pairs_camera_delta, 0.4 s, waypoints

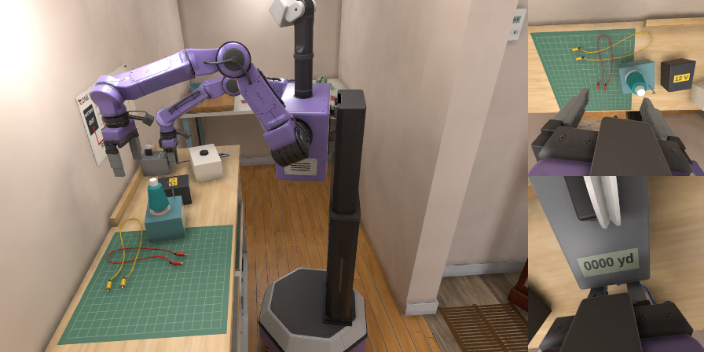R -410 -65 1607, 5 87 50, -4 -50 87, 34. L -395 -36 1030, 5 87 50, 18 -50 85, 94. Base. Camera 770, -5 -87 -50

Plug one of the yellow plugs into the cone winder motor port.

R: position x=+5 y=-38 z=-21 grip=+14 | L: position x=+0 y=+0 z=+0 | base forward=+0 left=+0 turn_left=+0.0
